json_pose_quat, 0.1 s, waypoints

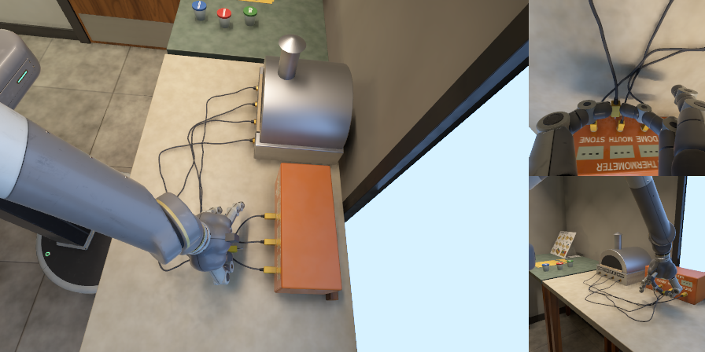R 653 -147 63, 29 14 -95, -21 97 8, 11, tips 0 -20 158, 30 98 175, 0 14 160, -30 104 172. Camera 699 -285 738, 1 46 -89, 99 15 9
{"arm": {"position": [0.653, -0.147, 0.063], "rotation": [0.154, -0.097, 0.982, 0.056], "gripper": 0.011, "thumb": [0.000, -0.020, 0.158], "index": [0.030, 0.098, 0.175], "middle": [0.000, 0.014, 0.160], "ring": [-0.030, 0.104, 0.172]}}

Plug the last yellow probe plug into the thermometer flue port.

{"arm": {"position": [0.659, -0.116, 0.063], "rotation": [0.150, -0.105, 0.981, 0.060], "gripper": 0.000, "thumb": [0.000, -0.016, 0.156], "middle": [0.000, 0.009, 0.157], "ring": [-0.030, 0.100, 0.174]}}
